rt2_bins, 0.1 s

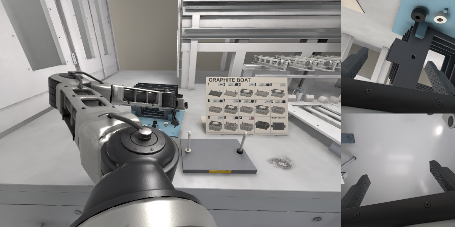R 160 -554 1023, 0 0 -100, 0 100 0, 110. L 233 716 953, 37 77 -52, -92 36 -14, 105. Base. Head 77 28. Camera 61 89 1260, 20 86 -47, 97 -23 0

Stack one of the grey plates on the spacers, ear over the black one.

0 128 128 128 128 128 128 0 125 136 124 136 134 125 12 128 128 128 128 128
